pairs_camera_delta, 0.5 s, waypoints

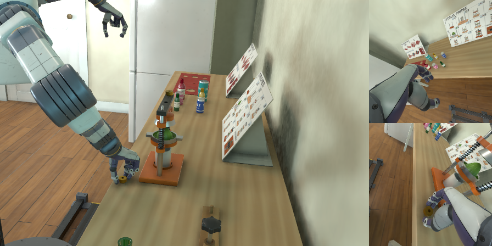R -203 178 1164, -7 92 38, 59 -27 76, 30, tips 15 23 124, 23 68 126, 6 68 125, -10 40 66, -21 39 60. L -310 -392 1573, -6 92 38, -90 11 -42, 52, tips 15 -13 124, 24 -80 125, 7 -80 125, -10 -40 66, -21 -39 60. Base. Camera 636, 7 -92 -38

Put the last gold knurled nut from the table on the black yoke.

R: position x=+1 y=+0 z=+1 grip=-24 thumb thumb_x=+0 thumb_y=+8 thumb_z=+0 index index_x=+0 index_y=-9 index_z=+0 middle middle_x=+0 middle_y=-9 middle_z=+0 ring ring_x=+0 ring_y=+0 ring_z=+0 little little_x=+0 little_y=+0 little_z=-1 | L: position x=+0 y=+0 z=+0 rotation rx=-0.3 ry=-0.2 rz=+0.3 grip=+1 thumb thumb_x=+0 thumb_y=+0 thumb_z=+0 index index_x=+0 index_y=+0 index_z=+0 middle middle_x=+0 middle_y=+0 middle_z=+0 ring ring_x=+0 ring_y=+0 ring_z=+0 little little_x=+0 little_y=+0 little_z=+0 | base forward=+0 left=+0 turn_left=+0.0
